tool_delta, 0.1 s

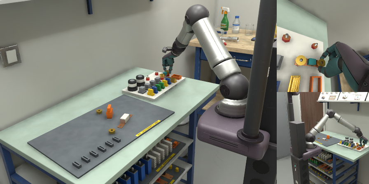R 157 602 1620, 0 100 0, -52 0 85, 10, tips 12 29 124, 18 63 126, 7 45 63, -11 43 56, -22 42 51. Base. Camera 654, -2 41 91, 100 4 0

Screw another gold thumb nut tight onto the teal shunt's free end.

R501500500500500515490t515532487i503471487m500499501r500500500l501499501 B500500500
